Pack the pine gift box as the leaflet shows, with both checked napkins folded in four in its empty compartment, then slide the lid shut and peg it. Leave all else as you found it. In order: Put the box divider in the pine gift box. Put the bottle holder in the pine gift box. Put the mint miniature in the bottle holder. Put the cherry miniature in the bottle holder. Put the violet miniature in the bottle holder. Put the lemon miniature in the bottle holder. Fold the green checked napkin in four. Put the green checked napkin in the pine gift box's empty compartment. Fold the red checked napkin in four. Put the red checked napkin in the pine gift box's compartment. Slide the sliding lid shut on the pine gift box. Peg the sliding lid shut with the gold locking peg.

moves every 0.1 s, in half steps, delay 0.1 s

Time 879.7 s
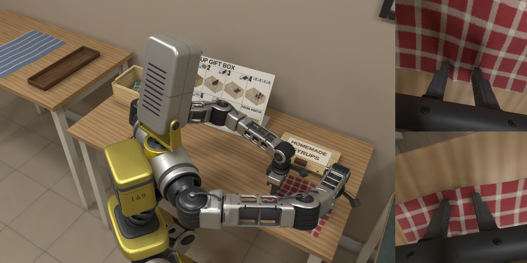C542 R613784455500600500446500416034e568708402 L572784480500600500446500416034e518723527

hold
hold
R499504499500500500495 L500502500500500500495
hold
hold
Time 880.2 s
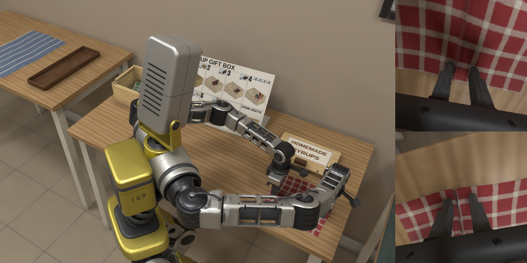C542 R613784455501600500446500416024e568708402 L572784480501600500446500416024e518723527

hold
R500504500500500503495 L501502501500500503495
hold
R500504500500498500500 L500502500500500500500
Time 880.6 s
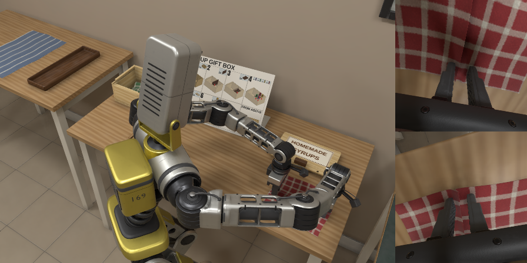C542 R613784455500600500446500416019e568708402 L572784480500600500446500416019e518723527

hold
R500504500500500500495 L500502500500500500495
hold
hold
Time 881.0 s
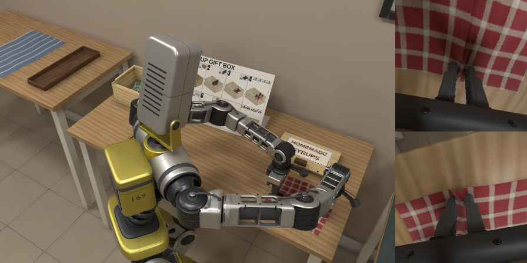C542 R613784455500600500446500416015e568708402 L572784480500600500446500416014e518723527

hold
R499504499500500500495 L500502500500500500495
hold
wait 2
R500504500499500501497 L500502500500500500497
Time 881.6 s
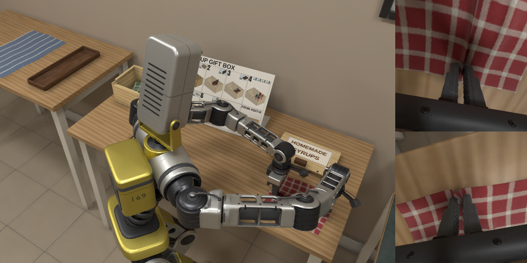C542 R613784455501600500446500416009e568708402 L572784480500600500446500416009e518723527

hold
R501504499500500500505 L500504500500500500504
hold
R500504500500500500495 L500502500500500500495
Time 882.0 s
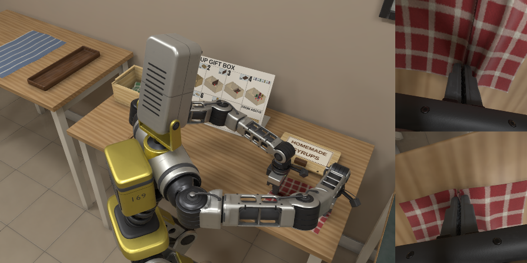C542 R613784455500600500446500416004e568708402 L572784480500600500446500416004e518723527

hold
hold
R500504497
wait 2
R501492499 L500490503
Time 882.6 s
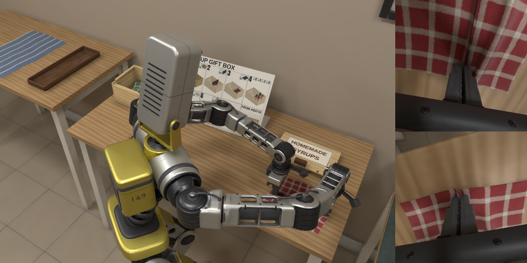C542 R613784455501600500446500416002e568708402 L572784480501600500446500416002e518723527

R501480499 L500478503
R501472499 L499470501
R499470499 L497468500
R501466499 L499466501
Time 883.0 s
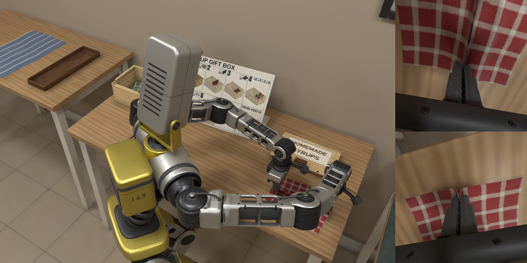C542 R613780455500600500446500416002e568706402 L572780480501600500446500416002e518722528

R503460500 L500462500
R501460499 L500462500
R500460497500500500500 L500462500
R501462499 L500462500
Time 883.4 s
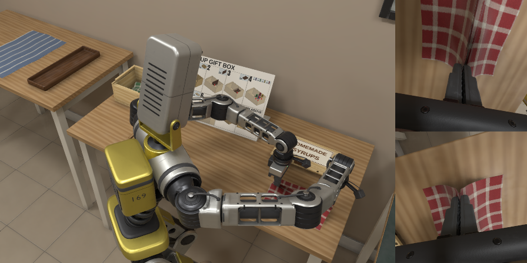C542 R613772455500600500446500416002e568702400 L572771480501600500446500416002e518718529

R500462500 L500464500
R500462500 L499464501
R501462501 L499462501
R501460501 L500460500
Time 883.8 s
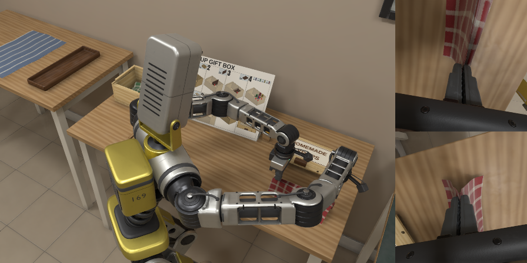C542 R613763455500600500446500416002e568699399 L572763480501600500446500416002e519714529

R500462500 L500462500
R501472499 L500470500
R501482499 L500480500
R501484499 L500484500
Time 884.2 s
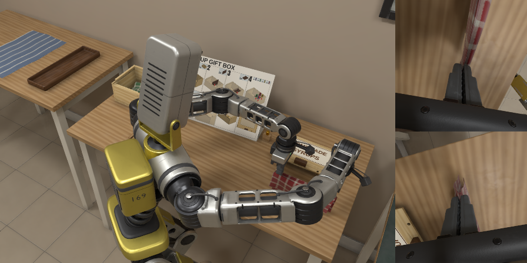C542 R613756455500600500446500416002e567695399 L572756480501600500446500416002e519710529

R500484500 L499486501
R500490500 L499490501
hold
hold
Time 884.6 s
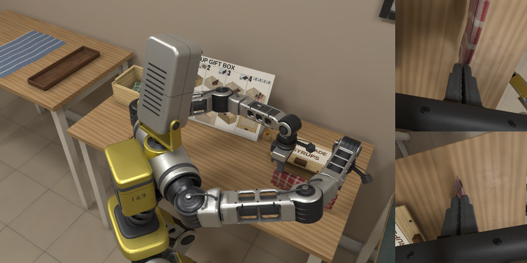C542 R613754455500600500446500416002e567694399 L572753480501600500446500416002e519709529

hold
hold
hold
hold
